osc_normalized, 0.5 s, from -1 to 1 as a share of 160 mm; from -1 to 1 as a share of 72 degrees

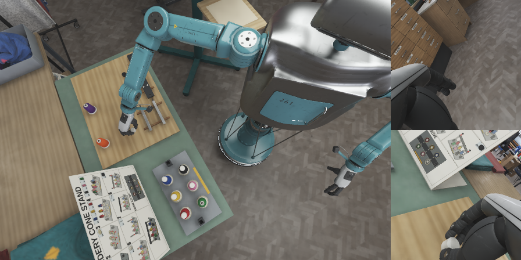R 338 -652 78, 0 0 -100, 94 -33 0, 15, tips 15 30 125, 21 59 126, 4 61 125. L 294 325 -14, 0 0 -100, -100 0 0, 96, tips 15 12 123, 21 -106 124, 4 -106 125. Base. Camera 510 -258 928, -29 -11 -95, -28 96 -3

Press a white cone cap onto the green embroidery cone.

[0.311, 0.588, 0.219, -0.003, 0.001, -0.001, 1.00, 0.004, 0.028, -0.015, 0.000, -0.020, -0.014, 0.004, -0.012, -0.009, 0.000, 0.000, 0.000, 0.000, 0.000, 0.000, -1.00, 0.000, 0.000, 0.000, 0.000, 0.000, 0.000, 0.000, 0.000, 0.000, 0.000, 0.000, 0.000]
